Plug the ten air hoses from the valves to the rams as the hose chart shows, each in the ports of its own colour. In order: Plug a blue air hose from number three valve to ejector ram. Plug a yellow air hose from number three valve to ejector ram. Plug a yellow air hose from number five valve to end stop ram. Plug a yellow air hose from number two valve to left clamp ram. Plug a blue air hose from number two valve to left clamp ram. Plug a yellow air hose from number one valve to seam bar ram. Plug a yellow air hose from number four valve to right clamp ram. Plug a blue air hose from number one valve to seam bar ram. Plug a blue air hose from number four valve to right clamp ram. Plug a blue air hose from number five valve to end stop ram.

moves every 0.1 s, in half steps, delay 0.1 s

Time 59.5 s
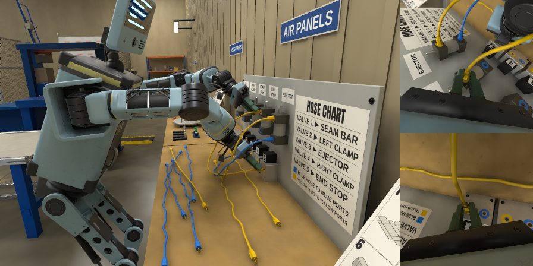C515 R560603487566570474490544589014e495525441 L558546503559561447490570570014e476516591

R520502501 L524500503
R522502501 L526500503
R522502501 L524500501
R518500501
hold
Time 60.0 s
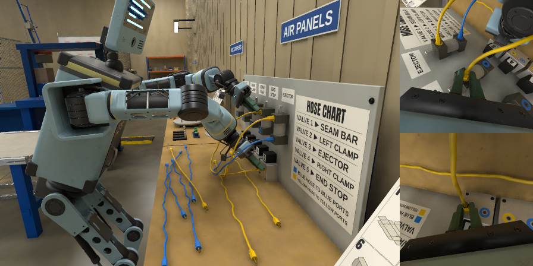C515 R561603487566570473490544589014e495526443 L559546503559562447490570571014e477517589

hold
hold
R506500500 L512500500
R498500500 L500502500e496490510
R496500500 L498502500
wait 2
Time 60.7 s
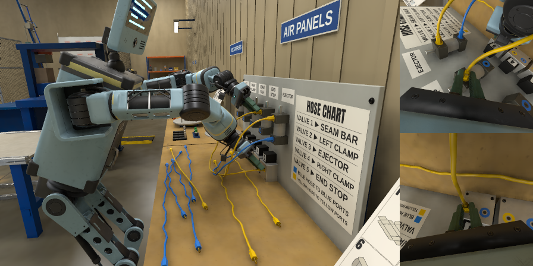C515 R561603487567570474490544589014e495525442 L559546503560560447491571570014e477515591

hold
hold
R498500500500500500514 L502500500500500500514
R500500500498500500511 L502500500500500500511
R498498502
R494494504500500500500 L496496504
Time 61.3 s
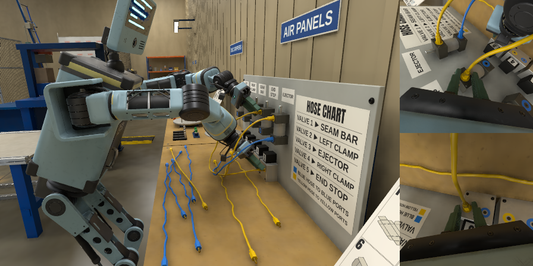C515 R561603487567569473490544589025e495525442 L559546503560560447491571570025e476515590

R478478507502504500500 L487486514500498502500
R458464510502508500500 L477474525502494502500
R432462509504510498500 L467470537504488506500
R410470503504514498500 L464474547506482510500
R398480494504516498500 L476486547508478512500
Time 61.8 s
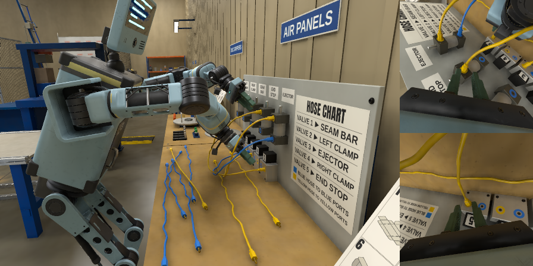C515 R547595489566569471497542591025e495519440 L553540510562564454482568571025e473510597

R392492490504514498500 L488498542510476512500
R388498486504514498500 L494506540509474514500
R388500486502516498500 L493508538509474514500
R384500486502516498500 L492510540509474514500
R382500486504516498500 L492512540510474512500
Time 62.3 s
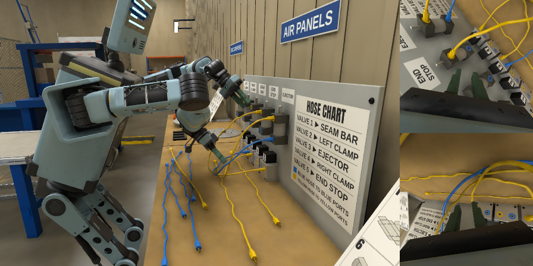C515 R517594485563569464510538592025e494517439 L550541522562575475457559568025e471504598

R387500478506520498500e499494522 L490520540510474512500
R391502466506524498500e497472534 L488526540509474514500
R404506446506528498500e495472522 L486532542509474514500e496490496
R419510427508532496500e496482504 L484540541509474514500
R449510410510536496500e497480468 L485538537508474512500
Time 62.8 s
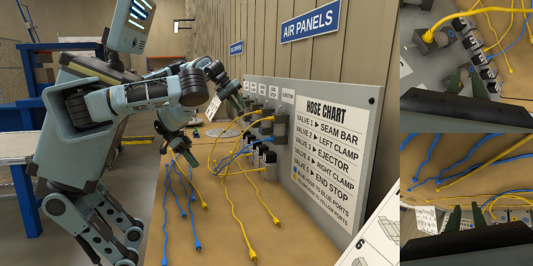C515 R490594473556570456531531590025e494513443 L547549533555583496434547559025e471501597

R478512399510538496500e496490436 L485546537507474514500
R504514394510538496500 L484548541509474514500
R524516395510538496500e484508381 L482550543509474514500
R540516397510536494500e475508373 L480554543510474512500
R552514402510536494500e464502383 L480558543510474512500
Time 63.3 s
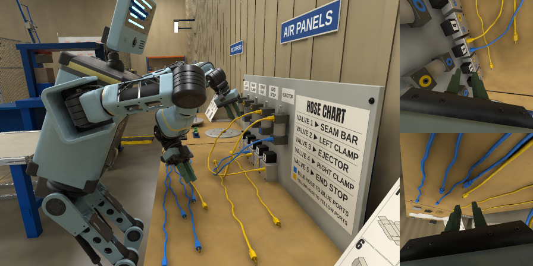C515 R492598446542573446561521576025e491512417 L542562544543589515417533544025e472504597

R563510412510536494500e460508392 L480560541509474514500
R571510423510536494500e460520406 L484558541509474514500
R577512433510536494500e465532427 L486566542509474514500
R588506441510536494500e472528447 L492556540508474512500
R592512449510534496500 L490568540507474514500
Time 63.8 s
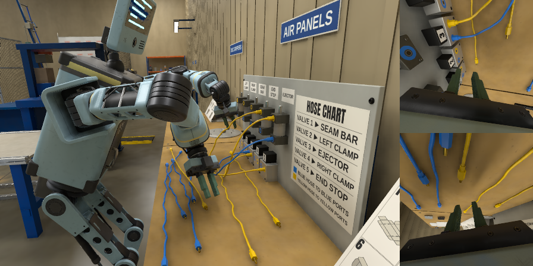C515 R512601425526577442585511552025e481518394 L538578555526592530405519524025e474511595

R598510460510534494500 L494566540510474512500
R603506468510532494500 L498566540510474512500
R605506472510532494500 L501570538509474514500
R605506476510532494500 L507568536508476512500
R603508478510530494500 L511562536508476512500
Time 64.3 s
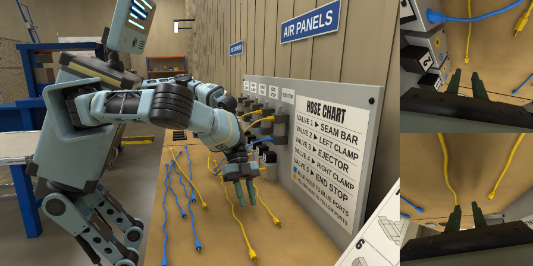C515 R540603416511581443597503524025e484523399 L538597565506591542400506501025e478523589

R587508483508524494500 L509550532508480510500
R562508488506518496500 L507536522506486506500
R534504497 L504518510
R512502502500502498500
L500498500500500500500
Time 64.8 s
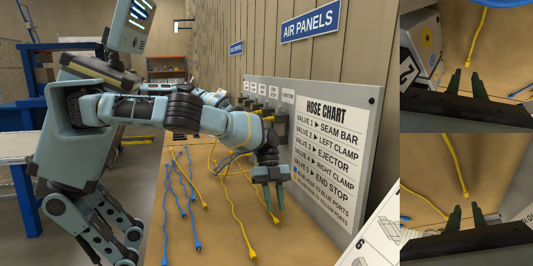C515 R554604413505584446600500510025e489528408 L539605571496589545400500490025e479530583

hold
R500500502
R500502502 L502504500
R502518502500498500500 L502518498
R506536504500496500500 L502534496500502500500
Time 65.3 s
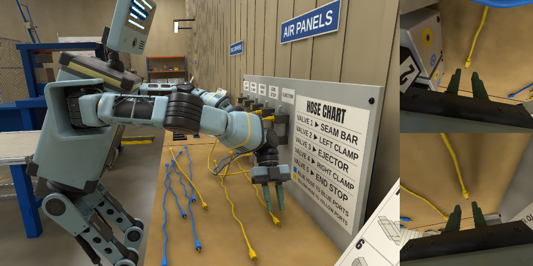C515 R554606413506584446599500510025e489529409 L539606571495589545400500490025e479531582

R506542504 L502540496
R502536502 L500536500
R500524500 L500524502
R500514500 L500514500
L500506498
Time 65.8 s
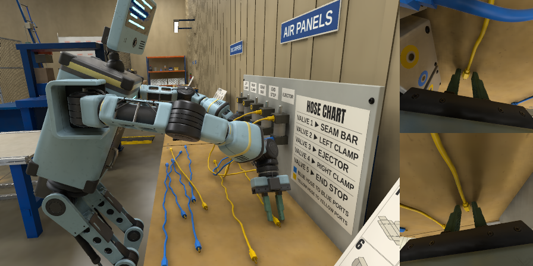C515 R555614414506584446599500511025e490534411 L540614570496589545400500491025e479536580

hold
hold
R500500500500500500475 L500500500500500500475
hold
hold
hold
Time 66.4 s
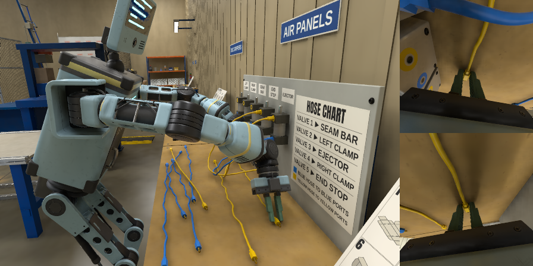C515 R555614413506584446599500511015e490534412 L540614570496589545400500491014e479537580

hold
hold
R496486500 L498484500
R492470500 L492468500
R480454499 L478452499
R464450499e483452461 L462448499
